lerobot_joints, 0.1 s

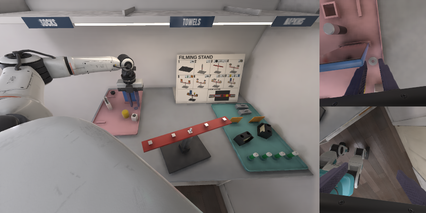R joints 119 65 -90 126 -55 108 65, 281 -264 1108, -17 0 -99, 2 -100 0, 128. L joints 91 79 -101 98 -91 80 -121, 415 465 900, 0 -1 -100, 65 -76 1, 31. Torso joints 387. Base. Head 38 45. Camera 134 50 1359, 56 44 -71, 62 -79 0
{"right_j1.pos": 118.9, "right_j2.pos": 65.3, "right_j3.pos": -90.1, "right_j4.pos": 125.5, "right_j5.pos": -55.1, "right_j6.pos": 108.0, "right_j7.pos": 65.0, "right_grip.pos": 100, "left_j1.pos": 91.2, "left_j2.pos": 79.1, "left_j3.pos": -100.9, "left_j4.pos": 97.6, "left_j5.pos": -90.8, "left_j6.pos": 80.1, "left_j7.pos": -120.9, "left_grip.pos": 24, "t1.pos": 387.2, "forward.pos": 0.0, "left.pos": 0.0, "turn_left.pos": 0.0, "pan.pos": 38.1, "tilt.pos": 45.1}

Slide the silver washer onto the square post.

{"right_j1.pos": 118.9, "right_j2.pos": 65.3, "right_j3.pos": -90.1, "right_j4.pos": 125.5, "right_j5.pos": -55.1, "right_j6.pos": 108.0, "right_j7.pos": 65.0, "right_grip.pos": 100, "left_j1.pos": 90.9, "left_j2.pos": 79.1, "left_j3.pos": -101.0, "left_j4.pos": 97.6, "left_j5.pos": -90.9, "left_j6.pos": 79.8, "left_j7.pos": -120.9, "left_grip.pos": 24, "t1.pos": 387.2, "forward.pos": 0.0, "left.pos": 0.1, "turn_left.pos": 0.0, "pan.pos": 38.1, "tilt.pos": 45.0}
